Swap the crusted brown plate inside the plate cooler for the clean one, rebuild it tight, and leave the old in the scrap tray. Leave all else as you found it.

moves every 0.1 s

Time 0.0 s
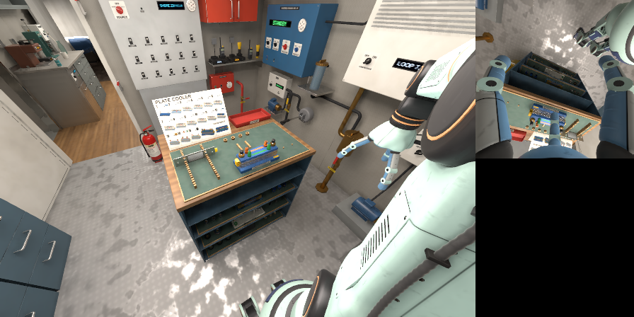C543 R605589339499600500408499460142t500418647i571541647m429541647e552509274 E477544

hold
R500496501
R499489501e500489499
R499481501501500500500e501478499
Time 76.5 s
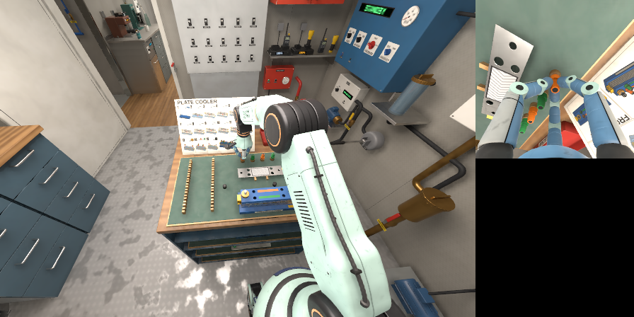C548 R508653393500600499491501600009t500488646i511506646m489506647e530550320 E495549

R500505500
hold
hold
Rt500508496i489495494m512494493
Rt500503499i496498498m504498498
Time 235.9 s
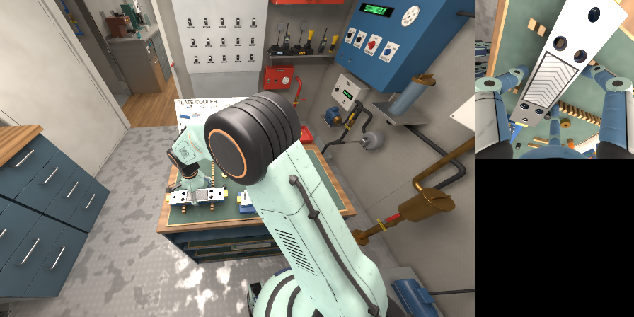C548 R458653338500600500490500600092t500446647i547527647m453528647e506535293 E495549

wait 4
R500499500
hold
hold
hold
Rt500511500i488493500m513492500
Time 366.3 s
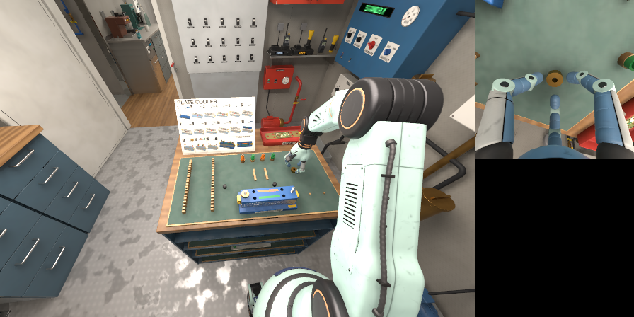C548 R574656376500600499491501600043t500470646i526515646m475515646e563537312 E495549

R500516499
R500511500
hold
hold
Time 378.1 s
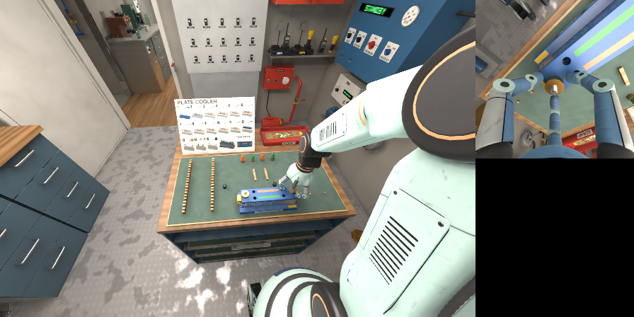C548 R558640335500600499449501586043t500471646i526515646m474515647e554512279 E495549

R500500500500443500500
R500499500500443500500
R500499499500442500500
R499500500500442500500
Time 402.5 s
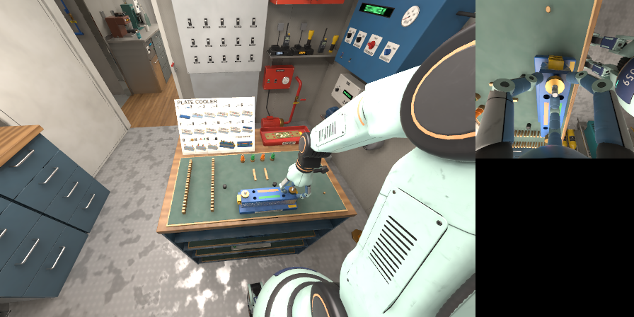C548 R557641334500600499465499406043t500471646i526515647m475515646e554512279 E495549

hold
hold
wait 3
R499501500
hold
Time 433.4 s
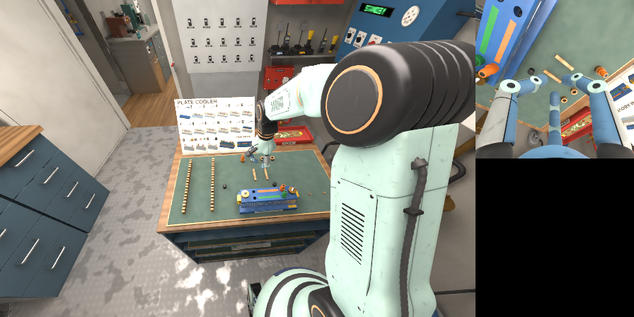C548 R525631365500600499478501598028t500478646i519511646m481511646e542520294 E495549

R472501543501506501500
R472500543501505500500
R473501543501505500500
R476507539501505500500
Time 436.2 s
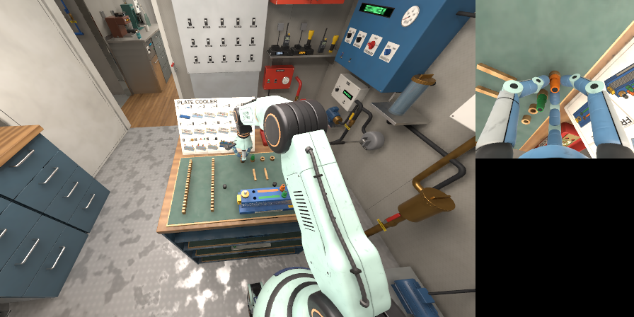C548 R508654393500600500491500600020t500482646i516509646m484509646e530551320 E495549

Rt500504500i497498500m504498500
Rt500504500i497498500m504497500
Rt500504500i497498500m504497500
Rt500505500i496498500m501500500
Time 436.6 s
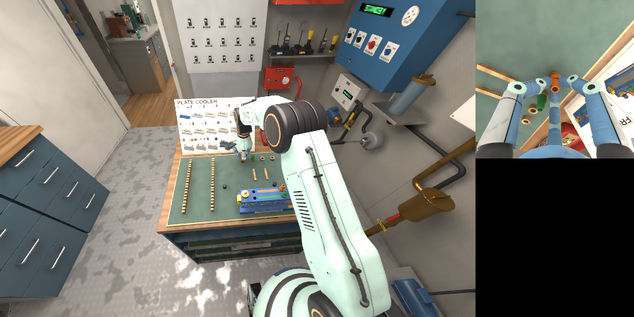C548 R508654393500600500491500600013t500486647i513508646m488507647e530551320 E495549

Rt500501500i499500500m502499499
Rt500506497i493496496m510494495
Rt500510493i487492491m516490490
Rt500511494i486492492
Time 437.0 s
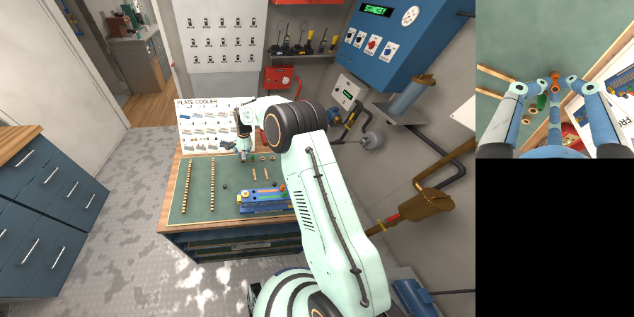C548 R508654393500600500491500600010t500487646i512507646m489506647e530551320 E495549

Ri487493492
R500498500m514492492
R500494500
R500491500
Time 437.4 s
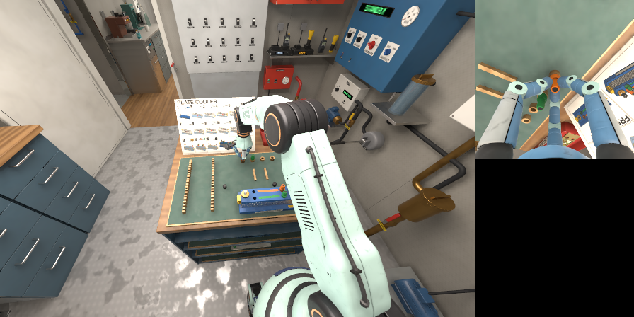C548 R508653393500600500491500600009t500488646i512507646m489506646e530550320 E495549

R500491500
R500490501
R500489501
R500483500
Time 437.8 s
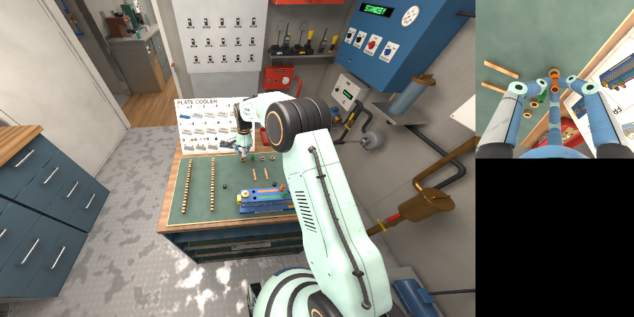C548 R508649393500600500491500600009t500488646i512506646m489506646e531548319 E495549

R500473499
R501467496
R502469491500501500500
R503475481499503500500
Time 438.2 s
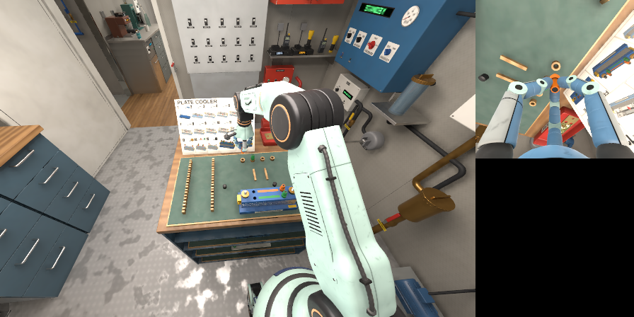C548 R508636391500600500492500600009t500488646i512506646m489506646e532541314 E495549

R505482470499505500500
R507489460500506500500
R508495453500507500500t500512494i486492492m516491490
R509498450499507500500t500511494i487493492m515491491
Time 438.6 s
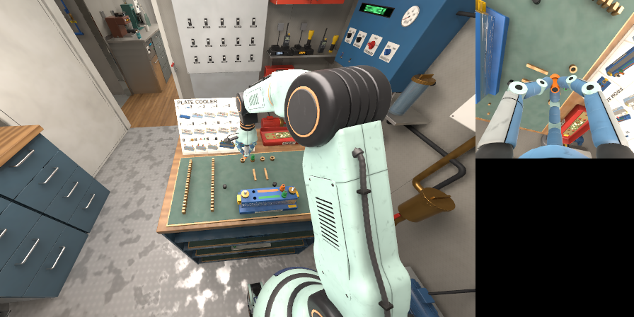C548 R511630374500600500501500600009t500488646i512506646m489506646e535528302 E495549

R509499449499507500500t500513493i485492491m517490489
R509500449499507500500t500514492i483491489m519489487
R509500449499508500500t500515492i482490489
R509500450499508500500
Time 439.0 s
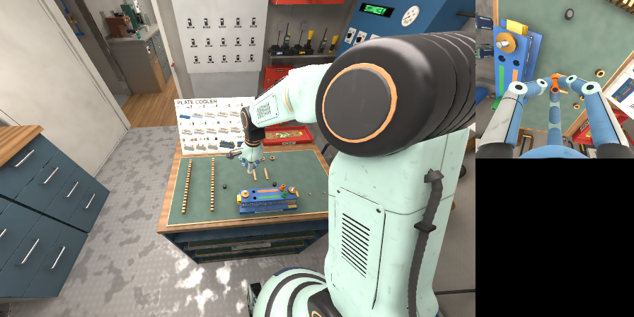C548 R515631352499600500512500599009t500488646i512506645m489506646e539517287 E495549

R509500450499507500500
R507504459499506500500
R504511475
R502512490499501500500t500512494i485492491m517490490
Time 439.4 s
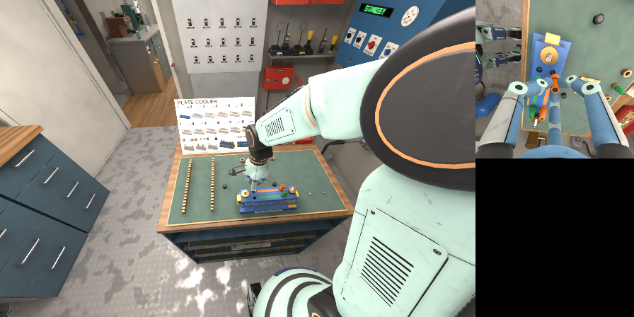C548 R518633335499600500520500598009t500488646i512506645m489506646e542512277 E495549

Rt500510495i488493493m514492492
R500501500
hold
hold
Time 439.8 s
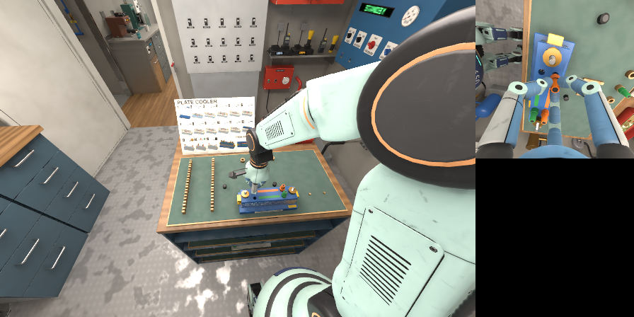C548 R518634334499600499520501598009t500488646i512506646m489506646e542512277 E495549

hold
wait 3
R499501500
R499503500
R499504500
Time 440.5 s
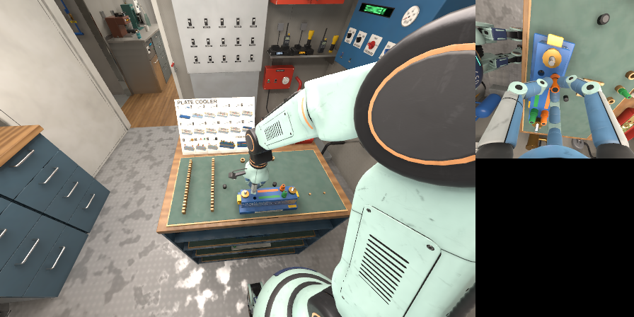C548 R518635334499600499520501598009t500488646i512506646m489506646e541512277 E495549

R500504500
R500504500
R500503500i488495494
Rt500510495i486494492m515492491
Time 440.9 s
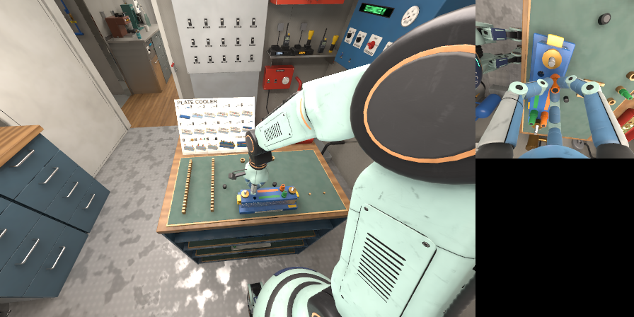C548 R518636334499600499520501598007t500489645i511506645m490506646e541513278 E495549

Rt500512494i484492491m517490489
Rt500514493i482491489m519489487
R500502500
R500499501t500514492
R500496501
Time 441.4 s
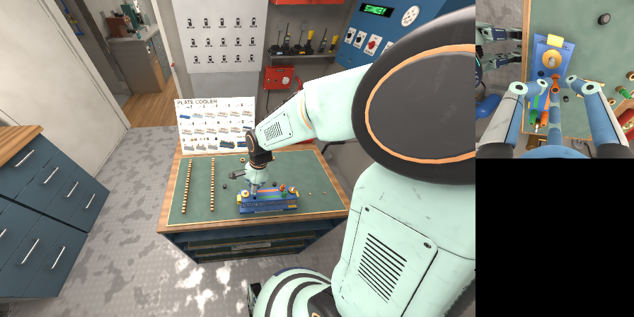C548 R518636334499600499520501598008t500488646i512506645m489506646e541512278 E495549

R500496500t500512494i484492491m517491490
Rt500509495i487494493m514493492
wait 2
Rt500510495
R500500499
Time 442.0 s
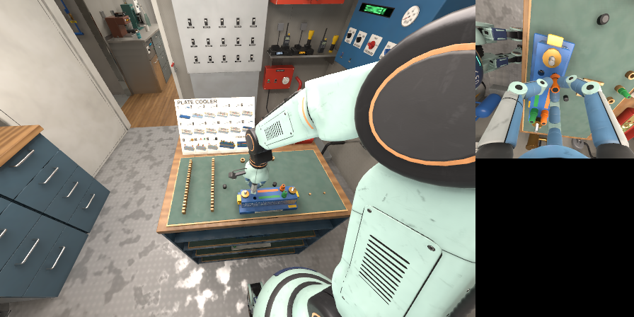C548 R518635334499600499520501598009t500488646i512506646m489506646e541512277 E495549

R500501499
R500503499
R500505500
R500505500
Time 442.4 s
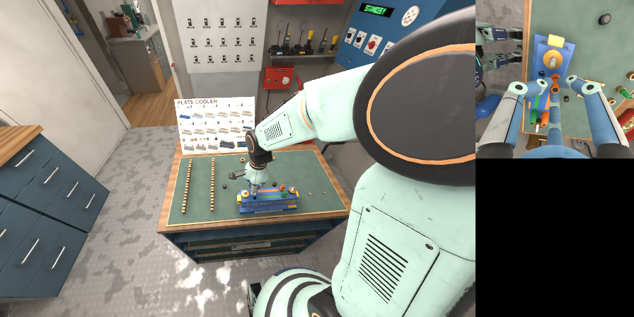C548 R518636334499600499520501598006t500489645i511506645m491505646e541512278 E495549

hold
Rt500510495i486493492m515492491
Rt500511494i484492491m518491489
Rt500513493i482491489m520490487
hold
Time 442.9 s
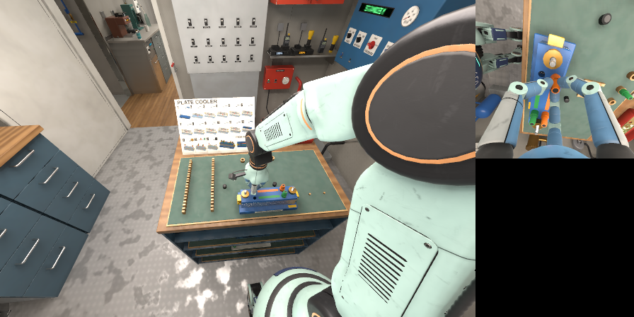C548 R518636334499600499520501598008t500489645i511507645m489506646e541512278 E495549

R500499500
R500496500
R500496500t500511494i484492490m518491489
Rt500509496i487494493m515493492
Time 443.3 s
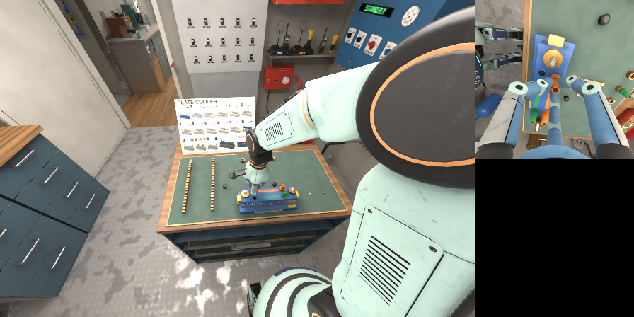C548 R518635334499600499520501598009t500489646i512507646m489506646e541512277 E495549

R500499500
Rm515493491
hold
R500500501
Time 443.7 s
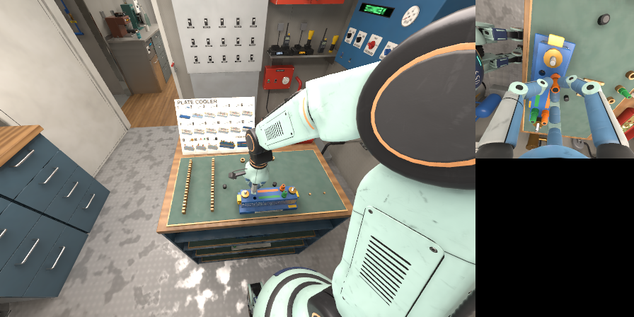C548 R518635334499600499520501598009t500488646i512507646m489506646e541512277 E495549

R500500502
R500500502
R500500502
R500502501
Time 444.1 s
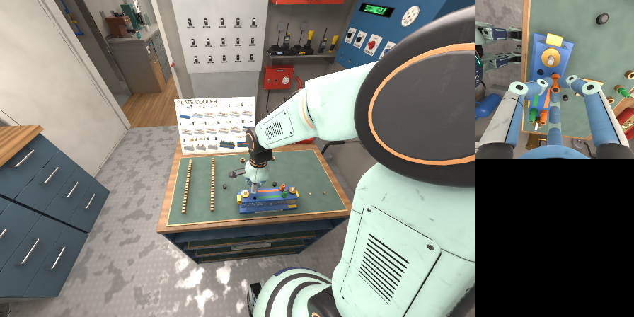C548 R518635335499600499520501598009t500488646i512507646m489506646e541512277 E495549

R500504500
R500505500
R500504500
R500503500t500509495i488493493m513493492
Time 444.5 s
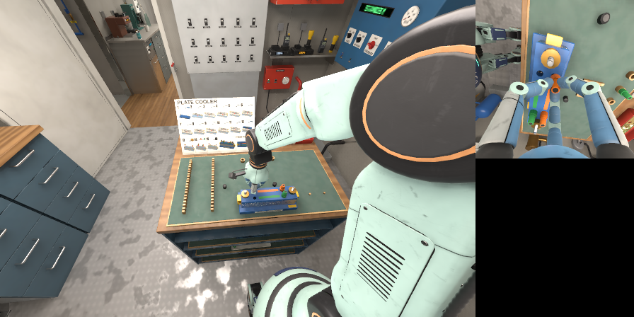C548 R518636335499600499520501598007t500489646i511506645m490505646e541513279 E495549

Rt500511494i486492492m515491491
Rt500512493i484491490m517490489
Rt500515492i482490489m520490488
R500502500
R500499500
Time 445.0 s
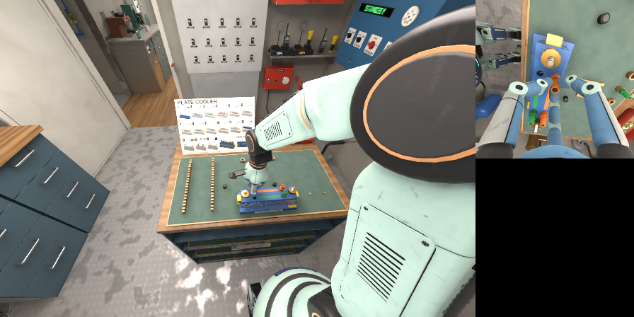C548 R518636335499600499520501598008t500488646i512506645m489505646e541513278 E495549

R500496500m520490487
R500496500t500513493i483492490m518491489
Rt500510495i486493493m515492492
hold
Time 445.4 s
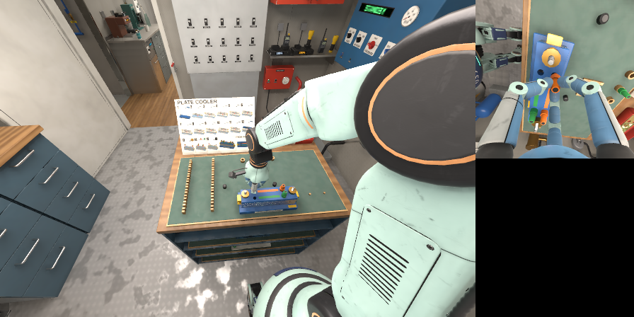C548 R518635335499600499520501598009t500488646i512507646m489506647e541512277 E495549

Ri486493492m515492491
hold
hold
R501500499
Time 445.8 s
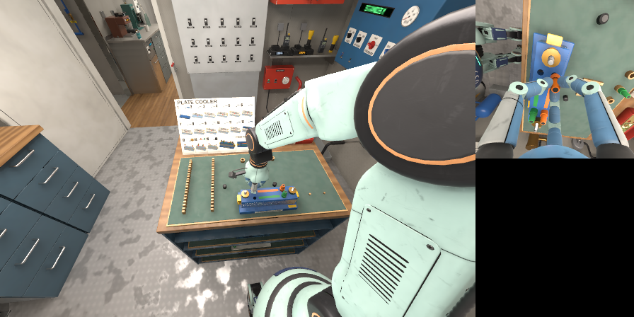C548 R518635335499600499520501598009t500488646i512507646m489506647e541512277 E495549

R501502499
R501503500
R500504500
R500504500
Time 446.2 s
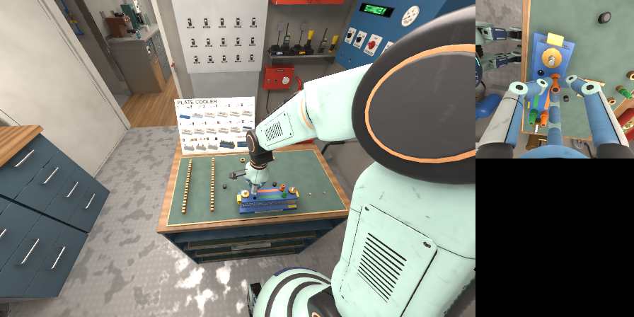C548 R518636334499600499520501598006t500489645i511506645m491505646e541512278 E495549

R500503500
Ri489495494m512495493
hold
hold
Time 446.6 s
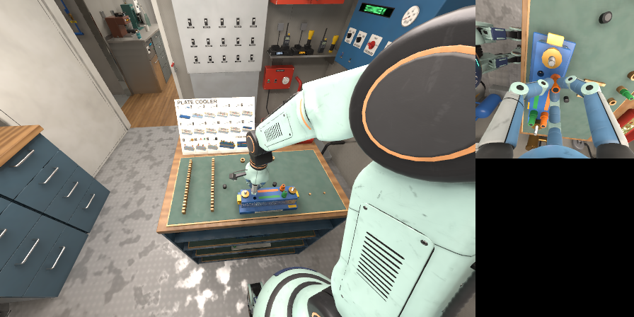C548 R518637334499600499520501598006t500490645i511506645m491505646e541513279 E495549

R500502500i488494493
R500504500
R500505500
R500505500
